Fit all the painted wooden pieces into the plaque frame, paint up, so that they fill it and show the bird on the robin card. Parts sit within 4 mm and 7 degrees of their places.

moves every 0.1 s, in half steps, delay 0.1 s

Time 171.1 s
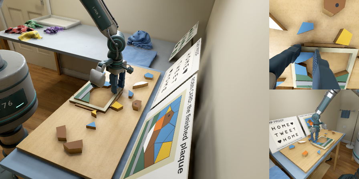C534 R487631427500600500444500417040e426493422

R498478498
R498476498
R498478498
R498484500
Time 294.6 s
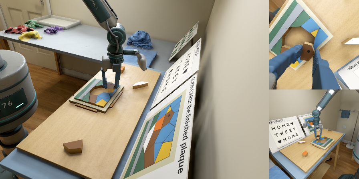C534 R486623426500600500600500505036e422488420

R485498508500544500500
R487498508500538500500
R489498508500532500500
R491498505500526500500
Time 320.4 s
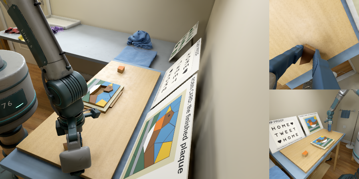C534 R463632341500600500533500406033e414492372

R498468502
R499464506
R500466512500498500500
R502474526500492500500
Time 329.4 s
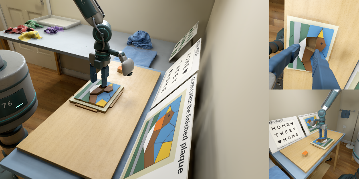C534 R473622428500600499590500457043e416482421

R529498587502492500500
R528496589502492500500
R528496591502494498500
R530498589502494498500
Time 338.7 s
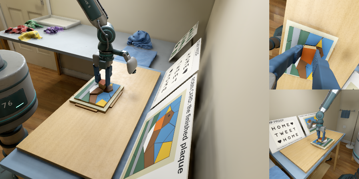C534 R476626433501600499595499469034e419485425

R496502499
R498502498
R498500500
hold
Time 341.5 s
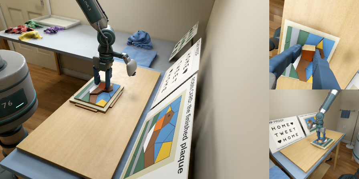C534 R476628433500600500595500469039e420486425

R498474500
R498468500
R498470500
R500476498
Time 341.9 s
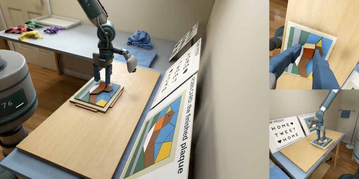C534 R476622433501600500595499469039e417483425

R498484498
R498492498
hold
hold
hold
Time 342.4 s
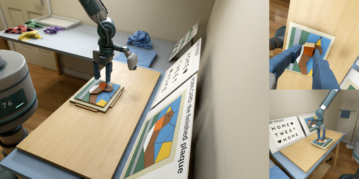C534 R476621433500600500595500469039e416482424

R498498500504500497506
R498502500509500495500
R498504500517500489500
R498504502520498487500
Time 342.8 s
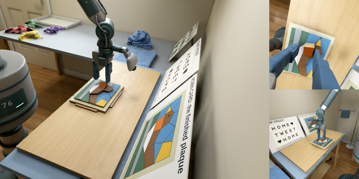C534 R476621433504600506595498468045e416482422

R496504503524498484500
R498504502524500484500
R498504502524500484500
R500502502522500487500
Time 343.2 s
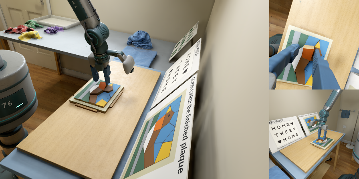C534 R476623434513597520595494468045e415481419

R498502500517500489500
R498500500511500492500
hold
R498496500
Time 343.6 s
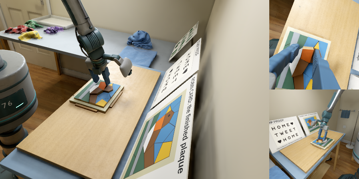C534 R477623434520593530594490467045e415481414

hold
hold
R498498502502500498500
R499502504
R499504504502500498500
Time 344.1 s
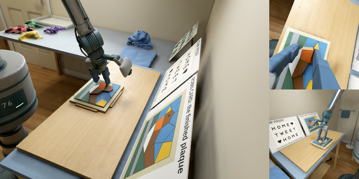C534 R477624435521593531594490467045e416481414

R499506504
R499506504
R498506502
R498506502
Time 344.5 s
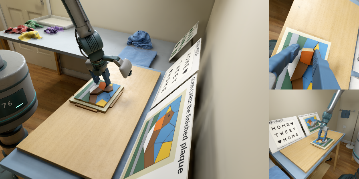C534 R477626436521593531594490467045e417482415

R496506503
hold
hold
R496496499
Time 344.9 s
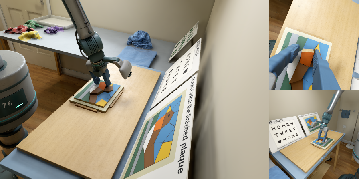C534 R477627436521593531594489467045e418483415

R496498499500500500485
hold
hold
hold
R496496501
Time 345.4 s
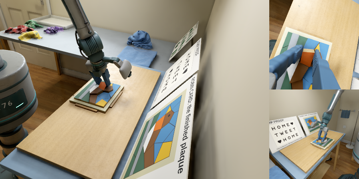C534 R477627436521593531594490467034e418483415

hold
hold
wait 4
R498494498498500500500
R498494500494500501500
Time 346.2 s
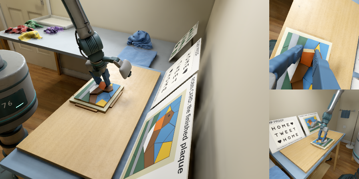C534 R477626436521593531594490467034e417483415

R498494500488500504500
R498496502484502504500
R500496502479502505500
R498496502477504506500
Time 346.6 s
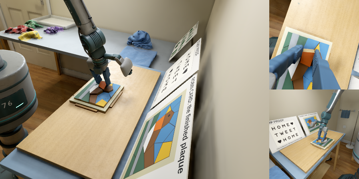C534 R477626436518596521594489468034e416482419

R498496502477504506500
R498496502477504506500
R498496500477502508500
R496498499481502505500
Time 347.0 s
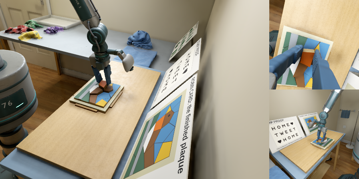C534 R477626437514599504594488468034e416482426

R497498496486502504500
R497498496492502501500
R498498498496500501500
hold
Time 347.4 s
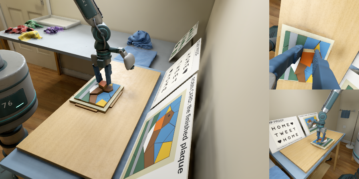C534 R477626437512599497594488468034e416483428

hold
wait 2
R495498497498502500500
R495498497496502503500
R495498497
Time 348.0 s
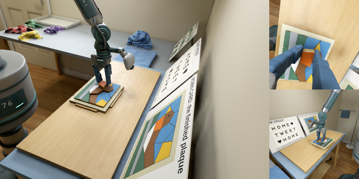C534 R477626436511599496594488467034e417483428

hold
R496500499
R496500499
R498502498
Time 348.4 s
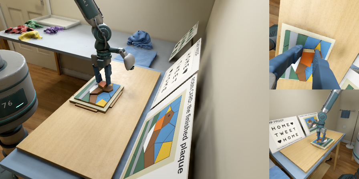C534 R477626436511599496594488467034e417484428

R498504498
R498504500
R498504500
R496502501
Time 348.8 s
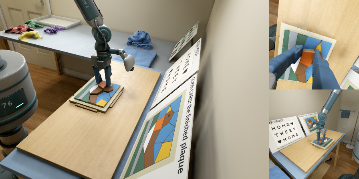C534 R477628436511599496594488467034e418485428

R496500501
hold
R498498500
hold
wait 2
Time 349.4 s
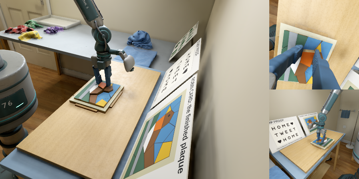C534 R477628436511599496594488467034e418485429

hold
R500498500
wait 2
R498498498
hold
R498498498500500500515
R498496498500500500509
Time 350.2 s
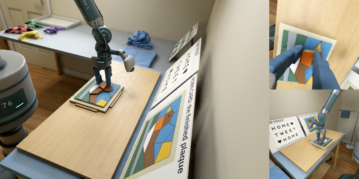C534 R477629436511599496594488467034e418485429

hold
hold
R498498500
hold
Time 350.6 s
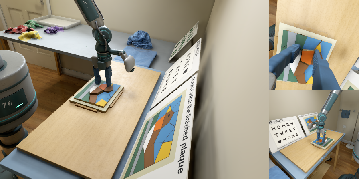C534 R477629436511599496594489467043e418485428

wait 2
R496490499
R496480499
R497468496
R499456490500500500540
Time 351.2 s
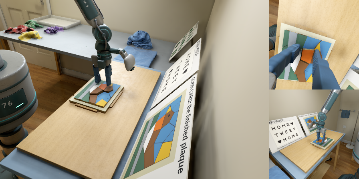C534 R477626436511599496594488467043e417484428

R498446476500500502540
R496440462503500504540
R496440444503500506530
R495442430503500508500
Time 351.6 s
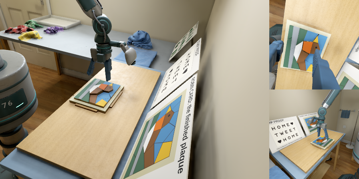C534 R477614428508600497594491467089e410477422

R494448420503500508500
R494456418503500508500
R495462424501500508500
R494468434501500508500
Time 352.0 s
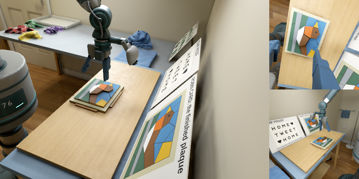C534 R476606414503600500594497467089e407474415

R495476452
R495484468500500502500
R494492485
hold
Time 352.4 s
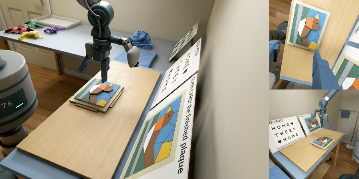C534 R476601404500600501595500468089e405473410

hold
hold
hold
hold
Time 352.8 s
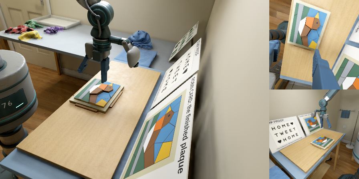C534 R476601404500600500595500468089e405473410

hold
hold
hold
hold
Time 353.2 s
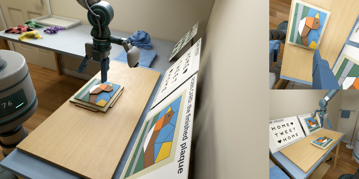C534 R476601404500600500595500468089e405473410

done
